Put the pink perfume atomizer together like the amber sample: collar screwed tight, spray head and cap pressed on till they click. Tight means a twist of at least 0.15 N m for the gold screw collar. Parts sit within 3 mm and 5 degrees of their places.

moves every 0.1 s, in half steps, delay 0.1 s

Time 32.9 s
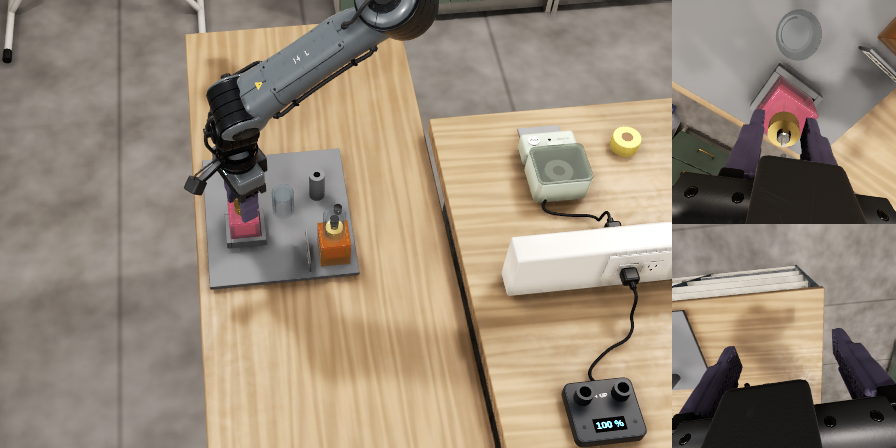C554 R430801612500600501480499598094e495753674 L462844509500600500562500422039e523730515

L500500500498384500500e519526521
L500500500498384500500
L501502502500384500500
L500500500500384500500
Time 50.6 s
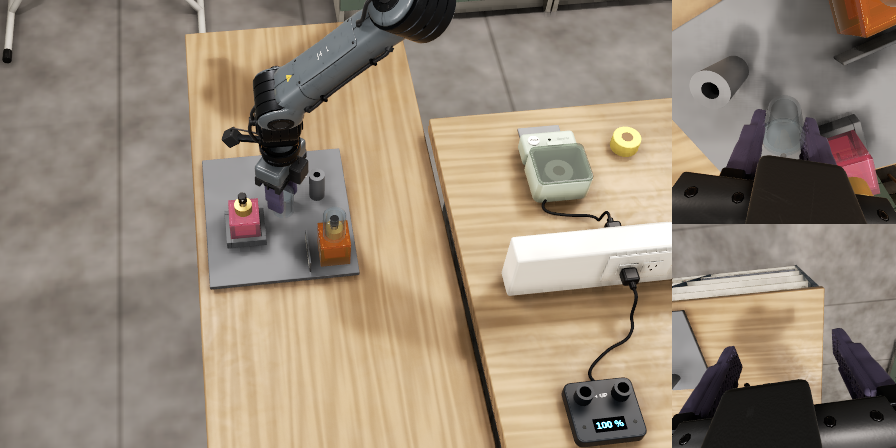C554 R430801612500600501480499598094e495753674 L479853522500600500452500412038e527726511

L488404489
L477392486
L459398475
L441418463
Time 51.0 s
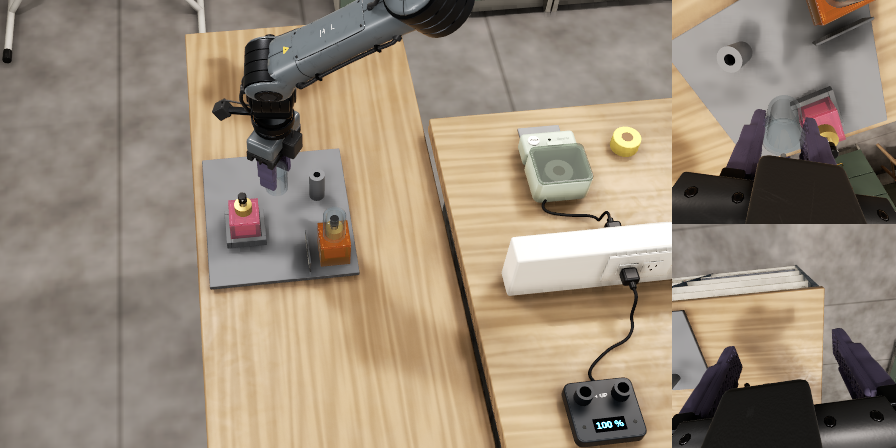C554 R430801612500600501480499598094e495753674 L475831519499600500452499412038e531715502

L435460461
L443502463
L466528479
L488534491
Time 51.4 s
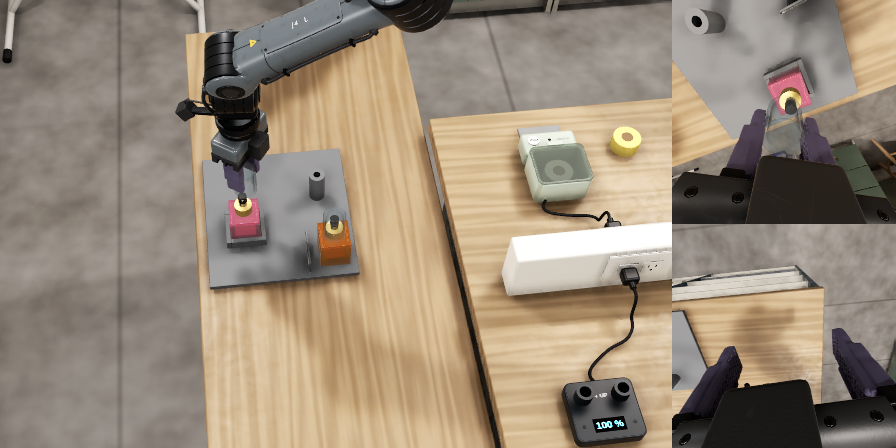C554 R429801612500600501480499598094e495753674 L463825511500600501452500412038e525712503

L499536498
L500530498
L500518498
hold
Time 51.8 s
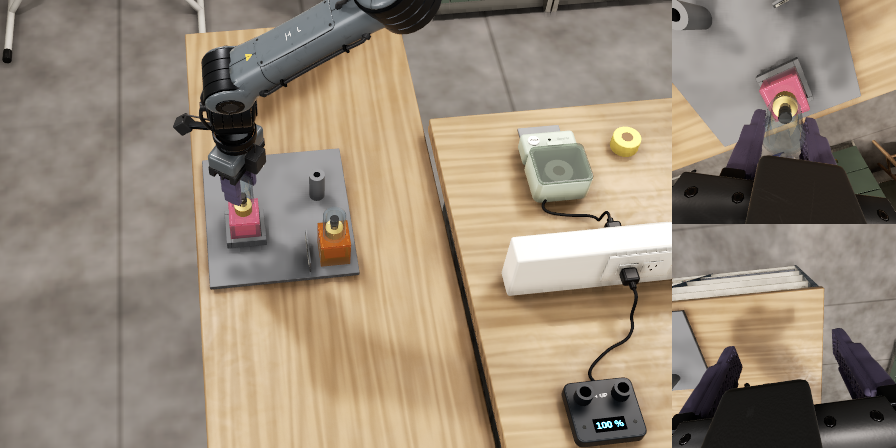C554 R430801612500600501480499598094e495753674 L462832510500600500452500412038e522716506

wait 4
L500502500
L500506500
L500508500
L500508498
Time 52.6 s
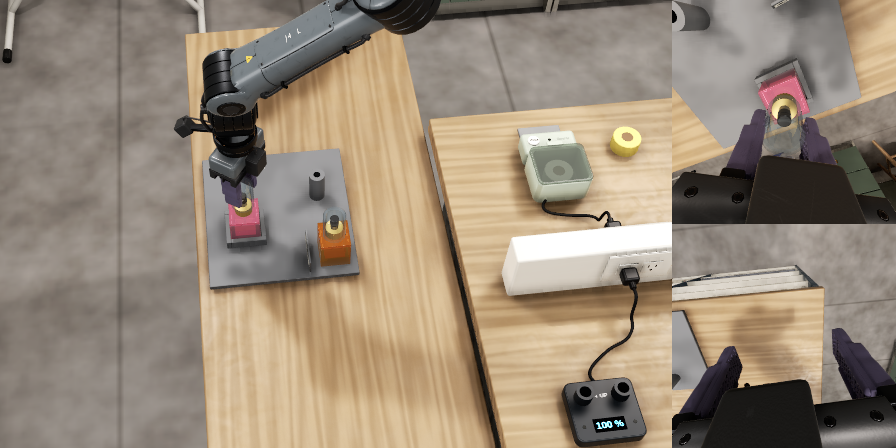C554 R430801612500600501480499598094e495753674 L462833510500600500452500412038e521717506

L500510498
L500510498
L500510500
L500510500
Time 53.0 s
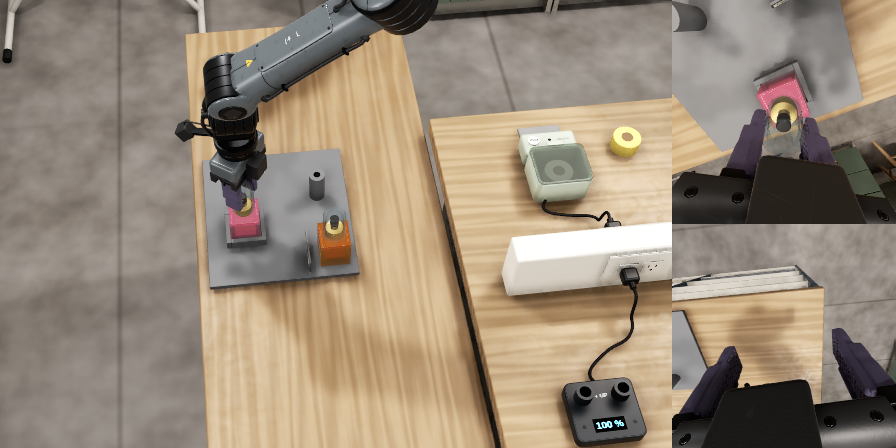C554 R430801612500600501480499598094e495753674 L462836510499600500452500412038e521718507

L500510500
L500510500
L500512500
L500512498
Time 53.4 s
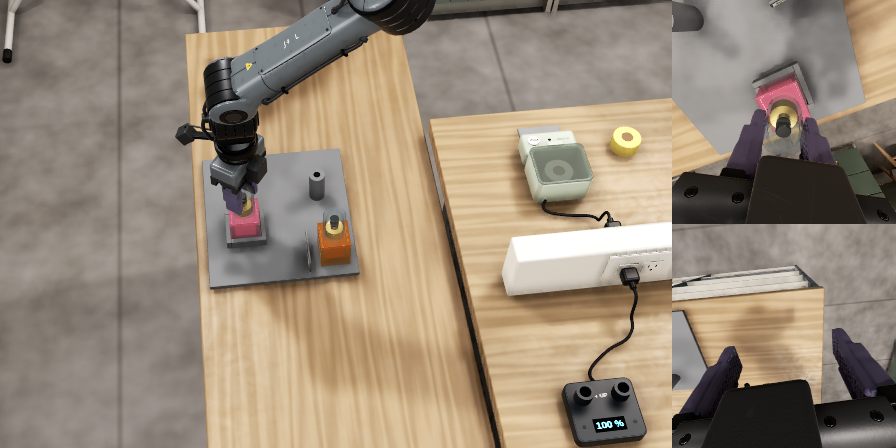C554 R430801612500600501480499598094e495753674 L462838510499600500452500412038e520720508

L500512498
L500518500
L500500500500500500500
hold
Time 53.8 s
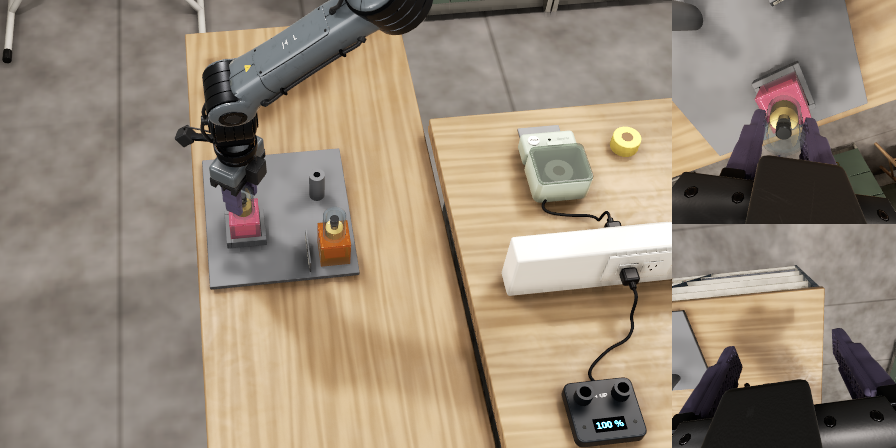C554 R430801611500600501480499598094e495753674 L462838510500600501452501412038e519720509

hold
L500500500
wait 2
L500496500
L500494498
hold
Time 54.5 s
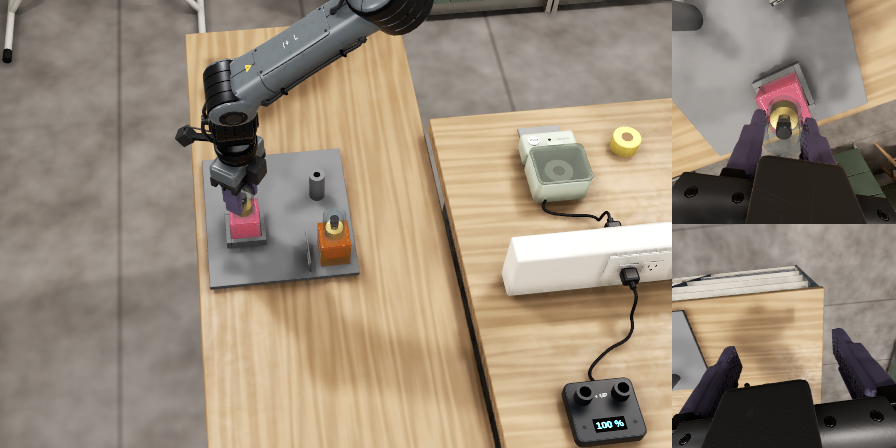C554 R430801612500600501480499598094e495753674 L462838510500600501452500412038e519720509

hold
hold
L500500500
L500502500500500500514
L500502500500500500512
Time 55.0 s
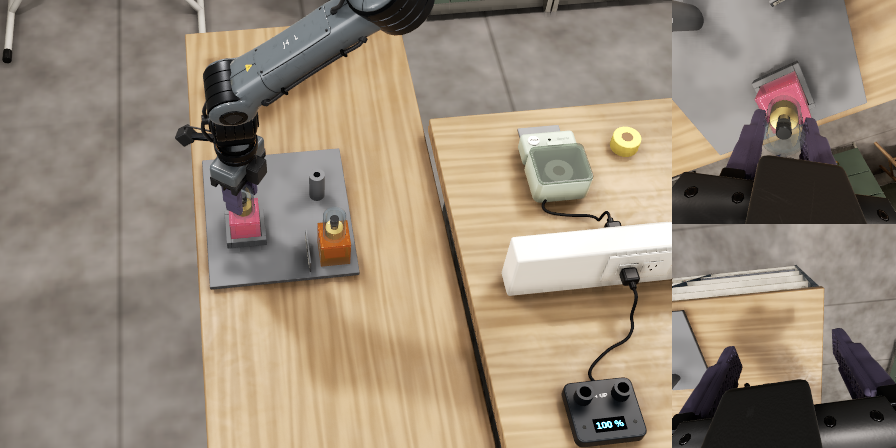C554 R430801612500600501480499598094e495753674 L462838510500600501452501412038e520720508

hold
hold
L500496500500500500513
L500480500
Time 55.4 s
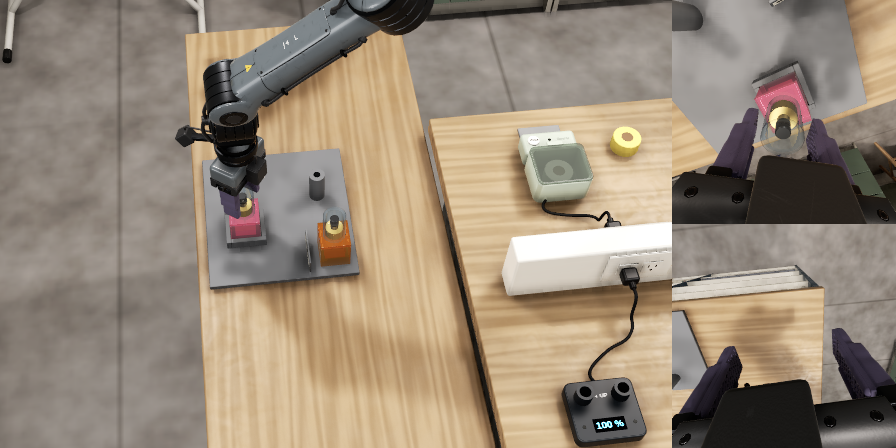C554 R430801612500600501480499598094e495753674 L462838510500600501452501412052e519720509

L499460498
L499436496
L502420492
L512416478
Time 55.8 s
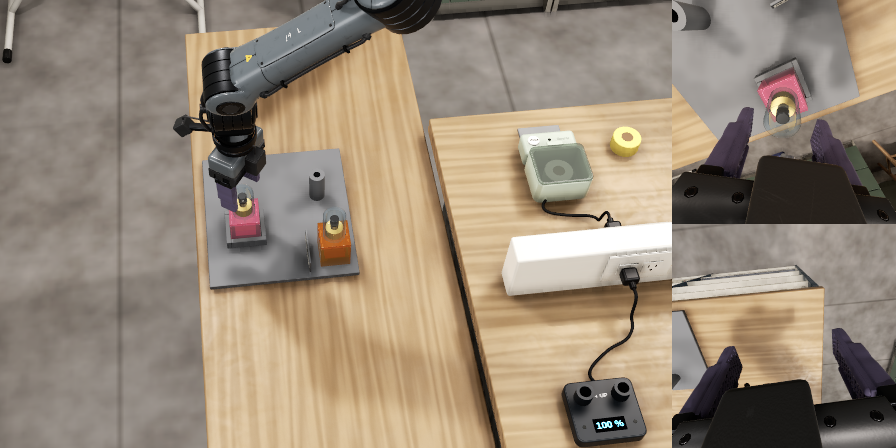C554 R430801612500600501480499598094e495753674 L462830510499600501452500412065e522715505

L521418464
L525432459
L525448459
L519464465
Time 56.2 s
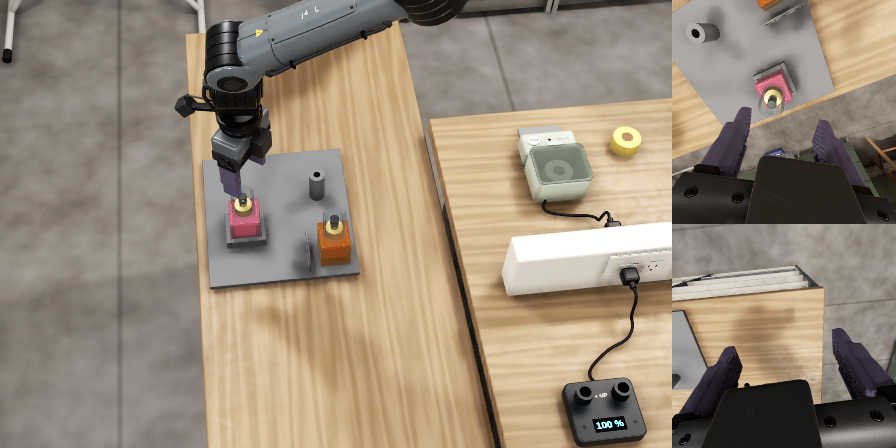C554 R430801611500600501480499598094e495753674 L466812503499600501452500412065e530704498

L512474474
L507488487
hold
L502500500
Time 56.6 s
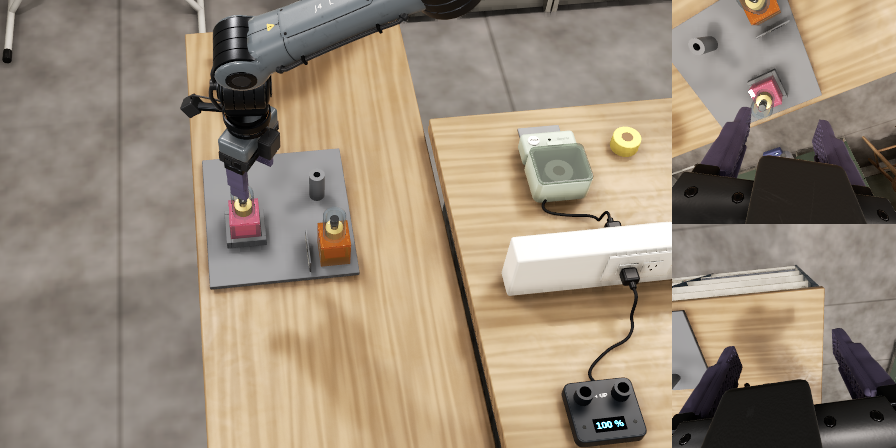C554 R430801612500600501480499598094e495753674 L469806497499600501452501412065e534700496

hold
hold
hold
hold
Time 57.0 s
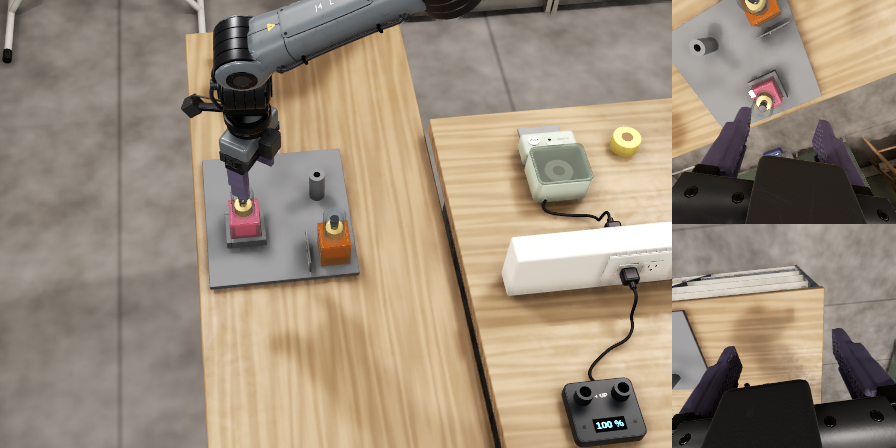C554 R430801612500600501480499598094e495753674 L469806497500600501452501412065e534700496

hold
hold
hold
hold
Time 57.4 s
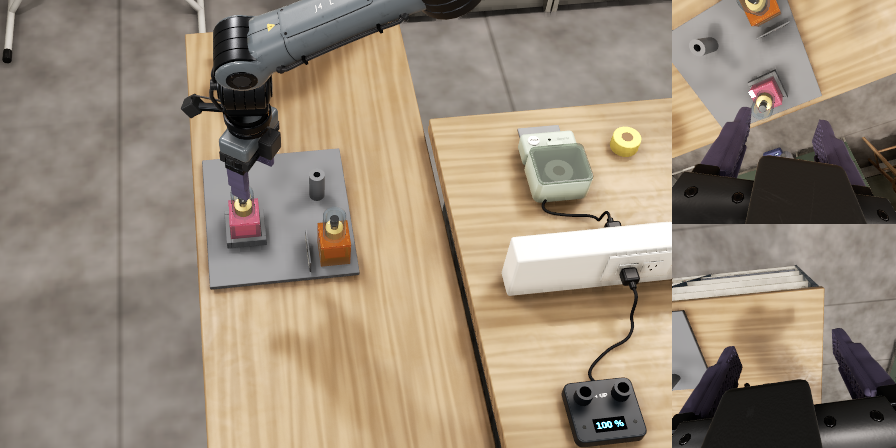C554 R430801612500600501480499598094e495753674 L469806497500600501452501412065e534700496

done
